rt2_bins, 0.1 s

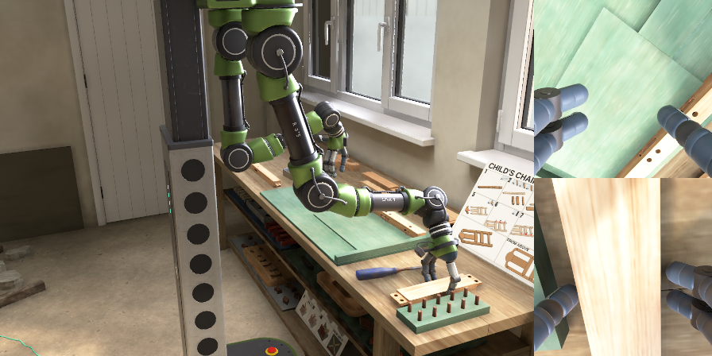R 526 -324 11, 0 0 -100, -7 100 0, 64, tips 0 -41 146, 12 40 147, -12 40 146. L 458 244 186, 0 1 -100, 83 56 0, 51, tips 0 34 145, 12 -34 147, -12 -33 146. Base. Camera -276 -1404 774, 26 91 -32, 96 -28 -3

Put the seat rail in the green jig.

0 128 129 127 128 128 128 126 128 128 128 128 128 128 128 128 128 128 128 128 128 128 128 152 128 128 128 128 128 128 128 128 128 128 128 128
